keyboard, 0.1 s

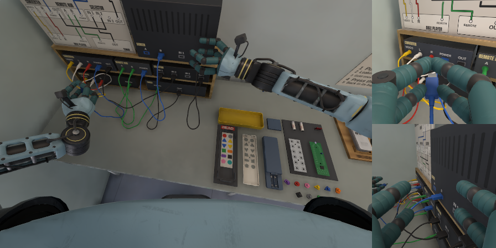R 39 307 436, -88 -3 47, 47 0 88, 49, tips 19 -33 131, 19 33 131, -19 33 131, -19 -33 131. L -374 408 382, -30 5 95, 95 0 30, 0, tips 19 2 129, 19 -7 131, -19 -16 131, -19 11 130. Base. Head 0 60. Camera 1416, 0 87 49, 100 0 0

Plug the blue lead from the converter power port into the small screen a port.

L> d14 r5 w4 e3
